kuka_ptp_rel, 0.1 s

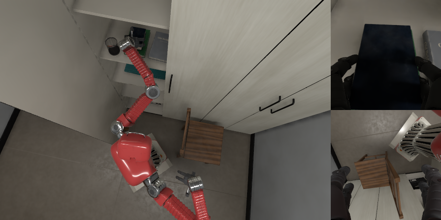R joints 138 73 -76 132 137 -116 -56, 261 -306 1126, 3 3 -100, -61 79 0, 126, tips 18 -74 147, 18 74 147, -18 74 147, -18 -74 147. L joints 119 6 50 79 -76 -97 51, 471 672 1291, 47 51 -72, 73 -68 0, 99, tips 18 58 147, 18 -57 147, -18 -57 149, -18 58 148. Torso joints 334. Camera 152 -114 2365, 19 22 -96, 83 -55 4

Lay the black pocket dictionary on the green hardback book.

L: PTP_REL {A1 -0.16, A2 -0.03, A3 0.07, A4 0.21, A5 0.08, A6 0.05, A7 -0.11}
L: GRIP(83.8)
